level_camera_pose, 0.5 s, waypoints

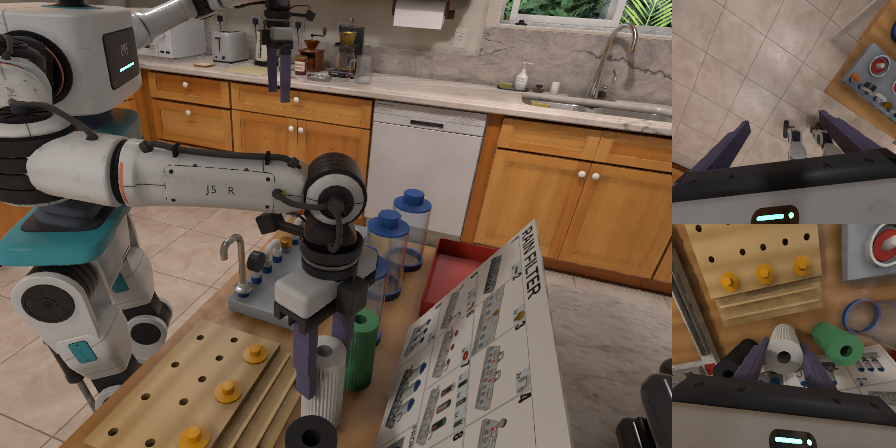R 7 430 399, 0 100 0, 63 0 77, 55. L -145 241 1204, 0 100 0, 35 0 -94, 128. Base. Camera 536, 3 47 88, 100 -5 0
R502608350500600500563500577055 L464560551500600500535500406128 B500500500

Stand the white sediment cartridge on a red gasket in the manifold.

R494595373499600500563500577045
